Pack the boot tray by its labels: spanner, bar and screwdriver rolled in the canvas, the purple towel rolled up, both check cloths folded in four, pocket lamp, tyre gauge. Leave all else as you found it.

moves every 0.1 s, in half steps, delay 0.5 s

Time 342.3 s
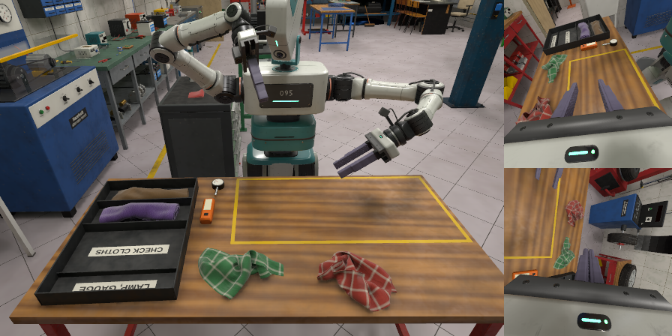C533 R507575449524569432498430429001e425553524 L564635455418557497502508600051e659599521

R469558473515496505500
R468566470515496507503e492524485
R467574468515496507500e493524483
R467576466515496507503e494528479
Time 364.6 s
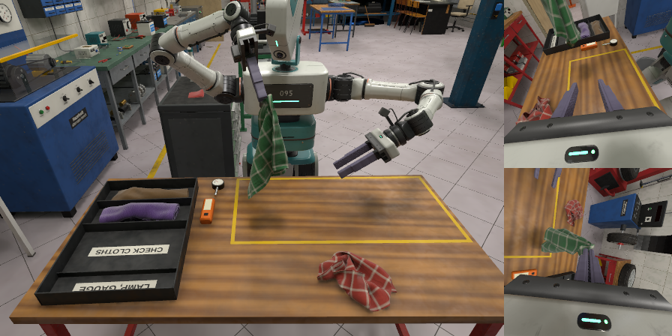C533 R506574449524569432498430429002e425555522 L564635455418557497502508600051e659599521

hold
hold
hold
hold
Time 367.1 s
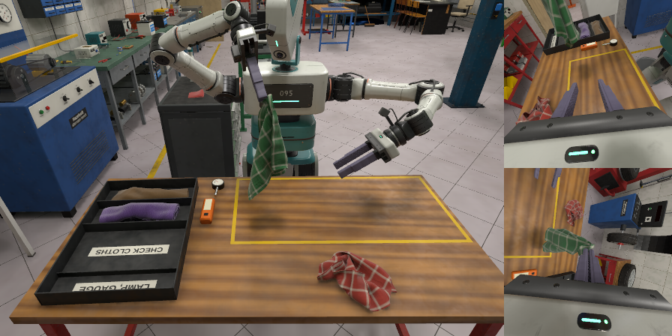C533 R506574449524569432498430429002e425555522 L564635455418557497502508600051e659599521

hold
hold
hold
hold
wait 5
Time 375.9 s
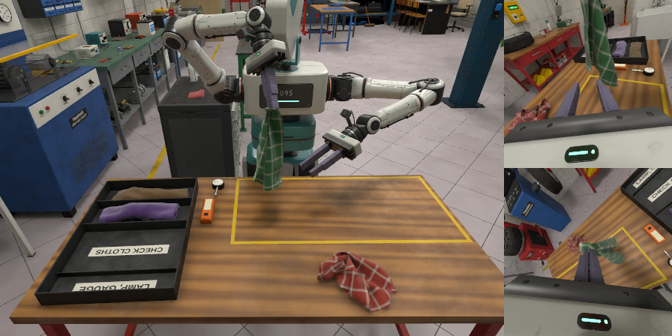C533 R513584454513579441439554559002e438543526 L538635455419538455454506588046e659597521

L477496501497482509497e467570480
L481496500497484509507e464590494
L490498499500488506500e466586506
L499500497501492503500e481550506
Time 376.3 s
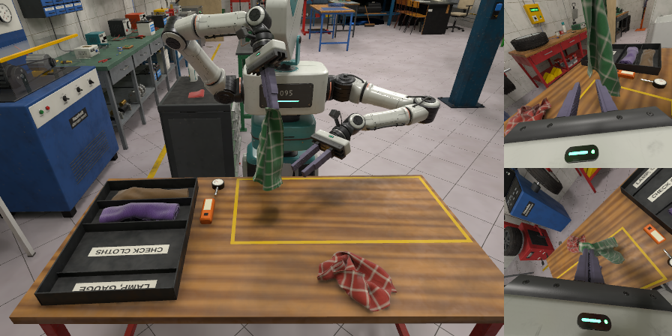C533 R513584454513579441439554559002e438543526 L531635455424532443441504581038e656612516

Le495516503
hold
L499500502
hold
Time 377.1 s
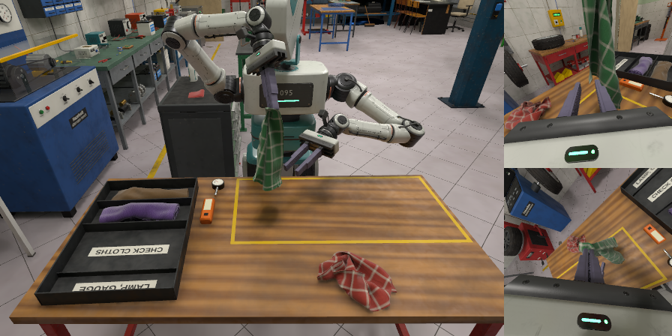C533 R513584454513579441439554559002e437543526 L527634454432526432429500571035e646634512

L479508480e477520488
L476510477497502501500e472530489
L473510474497500501497e468528487
L471508473500500500495e463524484
L470506475e465520484
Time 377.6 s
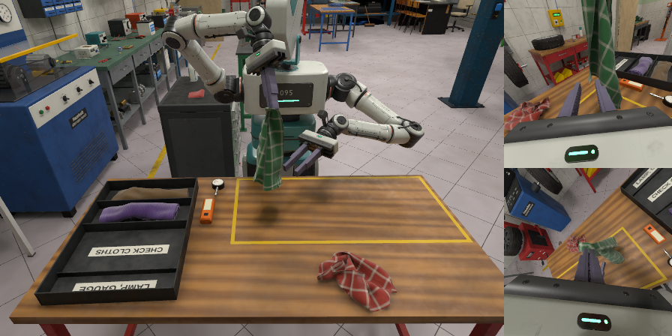C533 R513584454513579441439554559002e437543526 L526634454432526432429500571035e645634512

L476508477e470518488
R500500500 L482504484
L489504490
L495502496
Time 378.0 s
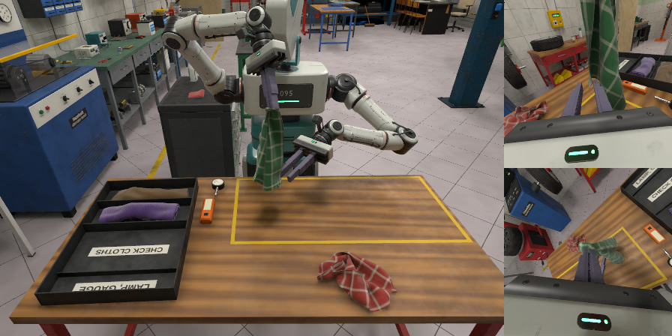C533 R513584454513579441439554559002e438543526 L520636448431525432430500571024e639639509

L498500499500500500503
L500500500500500500488
hold
hold
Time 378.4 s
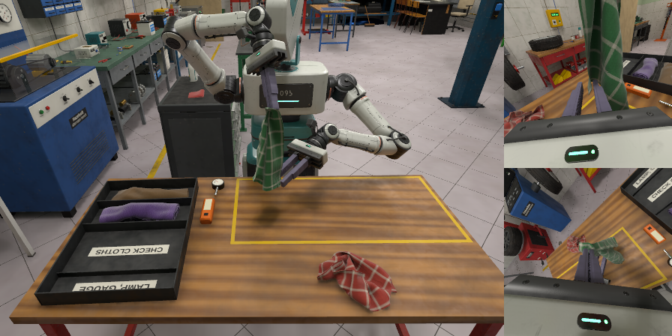C533 R513584454513579441439554559002e438543526 L515637444431526432430500571025e633643506

hold
hold
hold
hold
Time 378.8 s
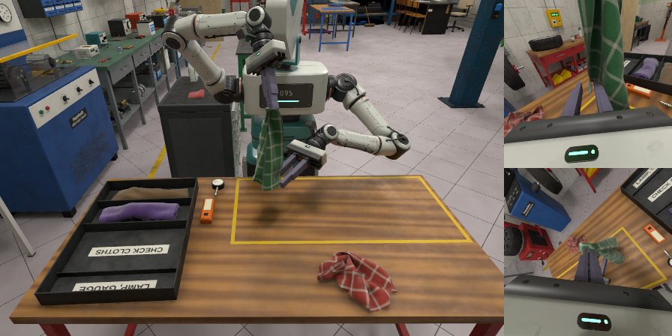C533 R513584454513579441439554559002e437543526 L515637443431526432430500571028e632643505

hold
L500500500500500500488
hold
hold
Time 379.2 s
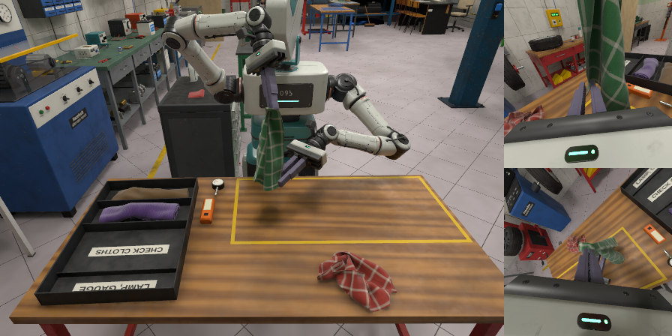C533 R513584454513579441439554559002e437543526 L515637443431526432430500571013e632643505

hold
hold
hold
hold
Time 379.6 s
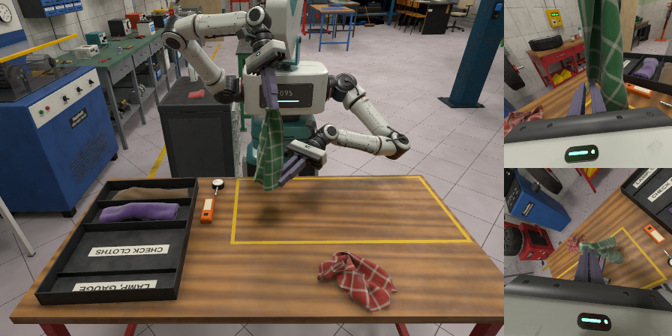C533 R513584454513579441439554559002e437543526 L515637443431526432430500571013e632643505

hold
hold
hold
hold
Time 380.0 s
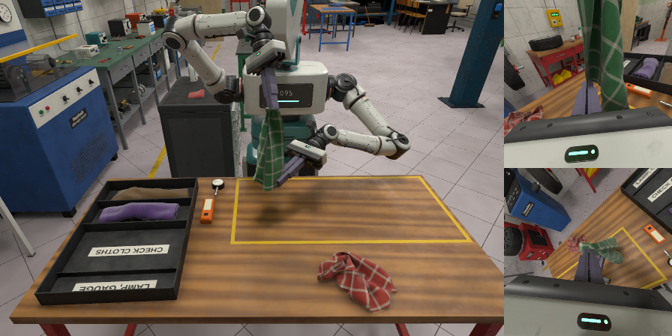C533 R513584454513579441439554559002e437543526 L515637443431526432430500571002e632643505

hold
hold
L502500501
R499502497 L509498499500502494500
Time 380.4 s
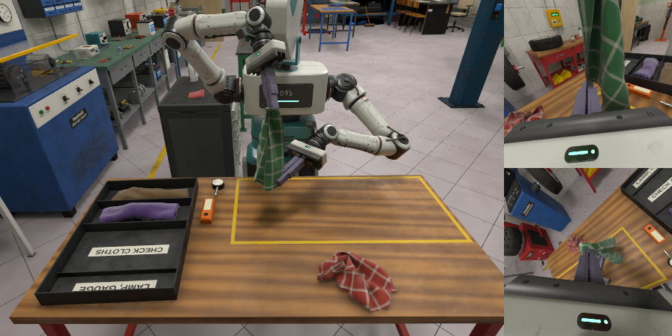C533 R513584454513579441439554559002e437543526 L515637443431526432430500571002e632643505

R497504495502500501500 L518496497501504485500
R496506492 L528494497501504479500
R494506492502500501500 L535492495501506477500
R494506492503500499500 L540490494501506477500
R494508492503500499500 L544490494501506477500
R494510492502500501500 L544488494502506475500
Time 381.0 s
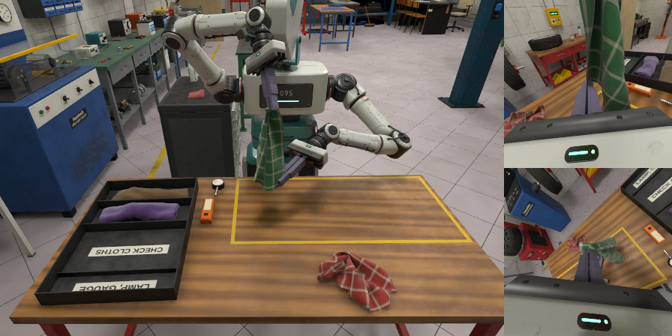C533 R513584454513580441439554559002e437543526 L516637443431528433431502572002e633642505

R492510491502502501500 L544488494503506473500
R492514493504502501500 L543488498501506473500
R492518493504500499500 L541488497501506473500
R494520492 L542488495501508471500
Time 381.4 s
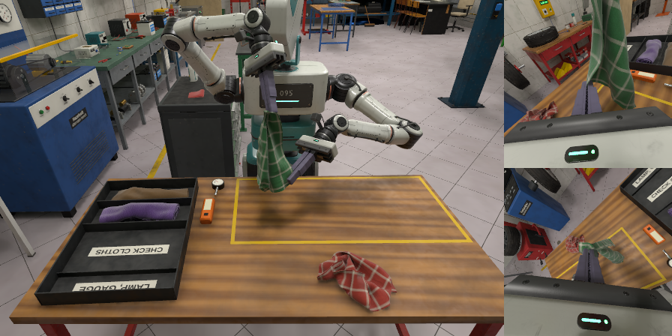C533 R512585453513581442439553560002e437544525 L523636442434538435434512574002e639630503

R492520491502500501500 L542486495502508469500
R492522491504500501500 L541484497502506469500
R493524489504500499500 L537484496502506469500e495454490
R491526489504502499500 L534484494502508469500
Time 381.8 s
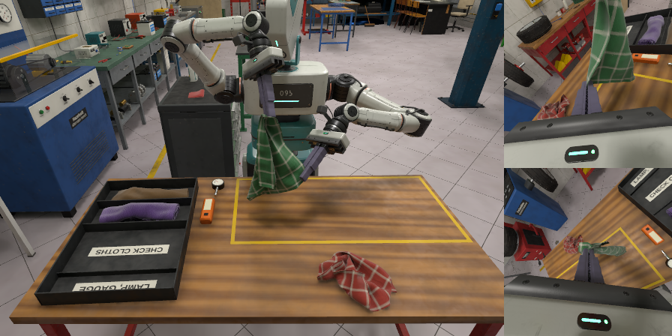C533 R511588451512582444439551561002e437545523 L534633441441552439442525578002e644619503

R491526491 L533480496502508469500
R492528491502500501500 L532478498502508469500
R495530490504500501500 L530478498502508469500
R495530490 L525480500501506471500
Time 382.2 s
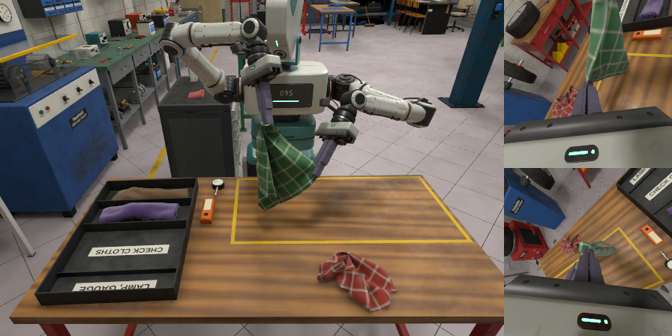C533 R509593449513583446439549562002e436547521 L543630440451566443453536581002e645610503

R494530492503500499500 L519484500501506473500
R494526494503500499500e495504496 L511486499500506475500
R494522494 L504486499501504479500
R496520494502500501500 L504486499500504481500
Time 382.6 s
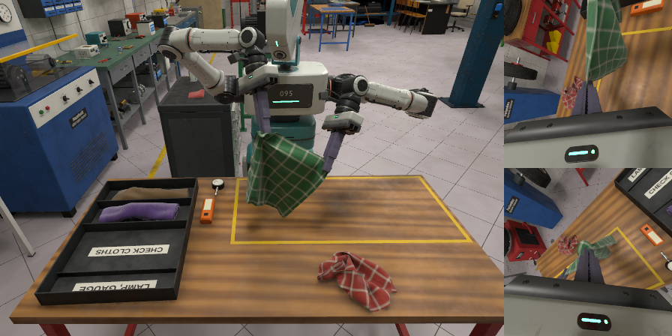C533 R507599446512585448440548564002e435550519 L550626440464577447468544584002e642601500

R496522494 L506486500499504483500
R496522494502502501500 L506484500501504484500
R497522495 L504484501501504484500
R497520495502500501500 L504486501501504485500
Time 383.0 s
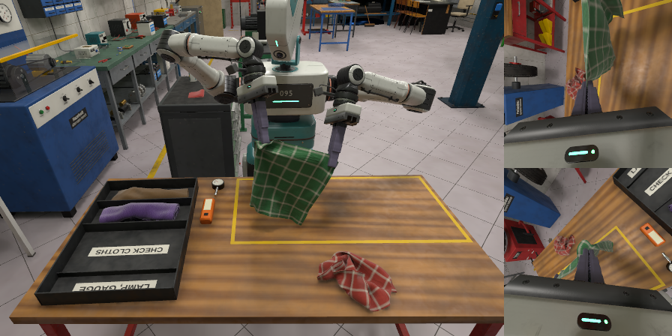C533 R506605444512586450440547565002e434551517 L553622440478583448481548586002e637594497

R496518494 L504488499501504485500
R495514496 L504492499500502487500
R497514497502500501500 L503492499500502487500
R497510497 L503494499499502489500
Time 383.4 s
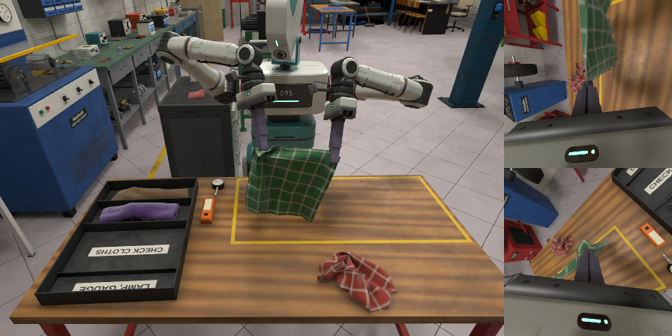C533 R505610443512586451440545566002e434553516 L555619440487585450490550586002e633589494

R499506497 L503496499501502492500
R498504499 L504496501500502494500
L502498501
hold
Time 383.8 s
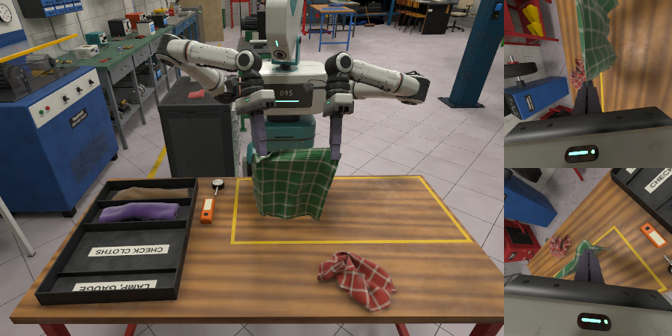C533 R504614442512587452440545566002e433554515 L555617440495586450497550587002e628585493

hold
hold
hold
hold
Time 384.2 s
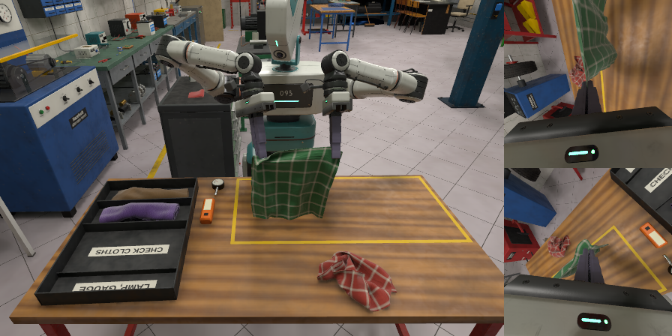C533 R504615442512587452440544566002e433555514 L556616440499587450501550587002e626583492

hold
hold
hold
hold
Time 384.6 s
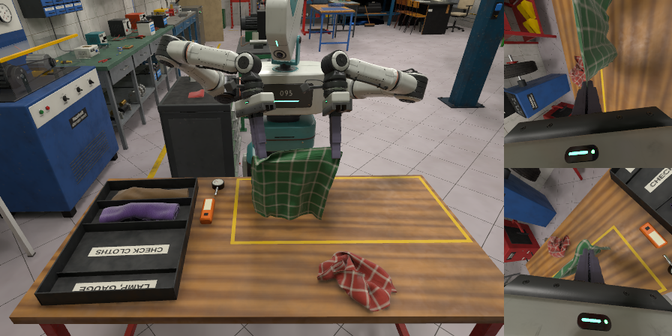C533 R504615442512587452440544566002e433555514 L556616440499587450502550587002e626583492

hold
hold
hold
hold
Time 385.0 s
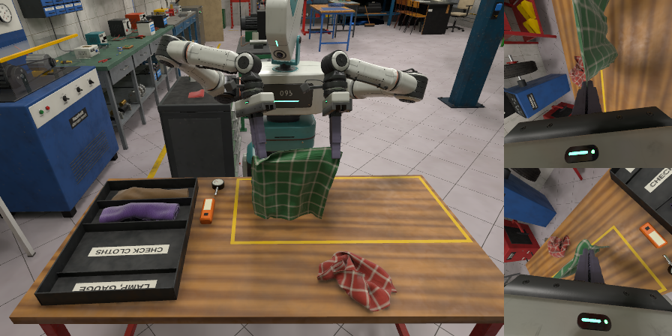C533 R504615442512587452440544566002e433555514 L556616440499587450502550587002e626583492

hold
hold
hold
hold
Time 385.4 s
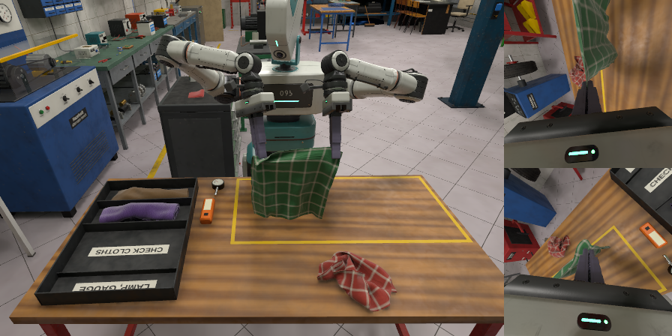C533 R504615442512587452440544566002e433555514 L556616440499587450502550587002e626583492

hold
hold
hold
R499504504504500499500 L500504506502500501500
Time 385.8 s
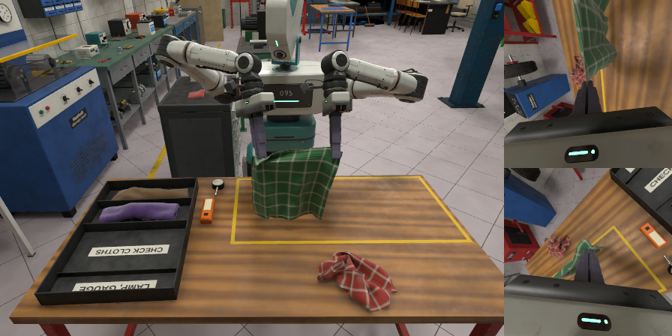C533 R504615442512587452440544566002e433555514 L556616440499587450502550587002e626583492

R499510508506500500500 L501510511506500500500
R499516515506500502500 L501516515506500500500
R500520519508500503500 L501518517506500500500
R499522521508500503500 L499522521508500501500
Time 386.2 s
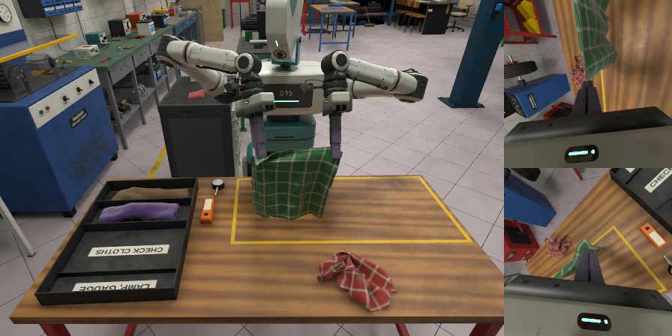C533 R504615442512587452440544566002e433555514 L556616440499587450502550587002e626583492

R499524523508500503500 L499524523509500499500
R498524525509500503500 L500524525509500499500
R498522525509500503500 L501524528509500499500
R499522527508500501500 L502524526508500501500
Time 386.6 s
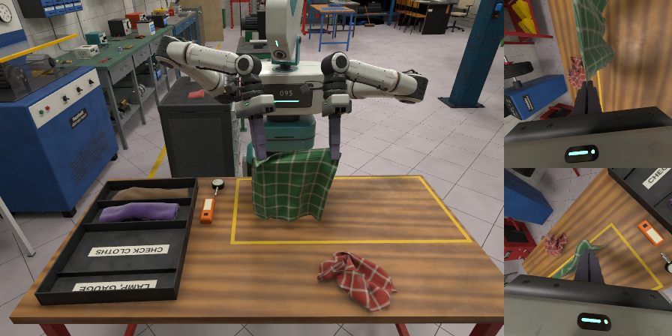C533 R504618444511589456439541568002e433555514 L556619442499588453501547588002e626584492

R501522530508500501500 L501524528508500501500
R500522532508500501500 L501526530511500499500
R499524534510498501500 L500526532511500499500
R501526534511498499500e495502503 L499526534511502499500
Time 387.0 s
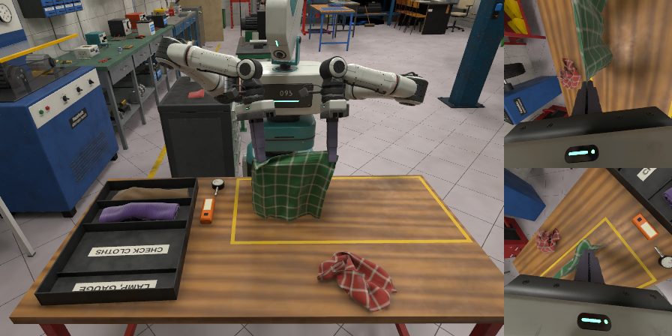C533 R504622448510592461439537570002e433556513 L556623447499591458502542591002e627585492

R502526537511500499500 L500526538513502500500e509496505
R502526539509500499500 L501526540513500500500e509484509
R501528540511500499500 L501526540511500499500e508492507
R499528542510498501500 L500528538513500500500
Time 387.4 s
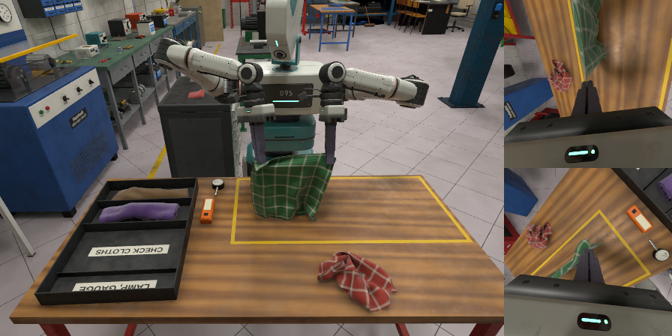C533 R504628456509594467438531572002e432557513 L556630454500594465501535594002e628588492

R499526540510498501500 L502528539513500500500
R500526538511500499500 L502528539511500499500
R500524538511500499500 L501524540511500499500
R499522535508498501500 L500522538513500500500
